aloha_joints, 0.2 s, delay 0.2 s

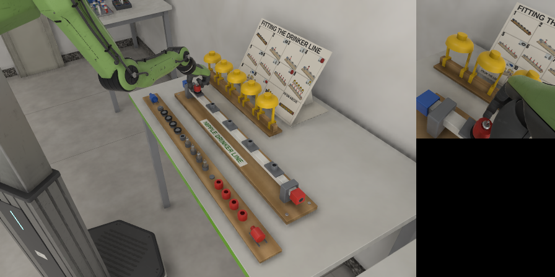R joints 13 9 69 -44 33, 565 -241 101, 10 19 -98, 88 -47 0, 19, tips 15 23 124, 15 71 125, 7 44 74, -10 40 66. Torso joints 937. Base. Camera -457 -821 786, 68 37 -63, 43 -90 -7
[0.218, 0.152, 1.203, -0.764, 0.584, 0.20, 0.015, 0.023, 0.124, 0.015, 0.071, 0.125, 0.007, 0.044, 0.074, -0.010, 0.040, 0.066, 0.937, 0.000, 0.000, 0.000]

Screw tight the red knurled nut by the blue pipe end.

[0.250, 0.136, 1.187, -0.801, 0.279, 0.20, 0.015, 0.023, 0.124, 0.015, 0.071, 0.125, 0.007, 0.044, 0.075, -0.010, 0.040, 0.066, 0.937, 0.000, 0.000, 0.000]
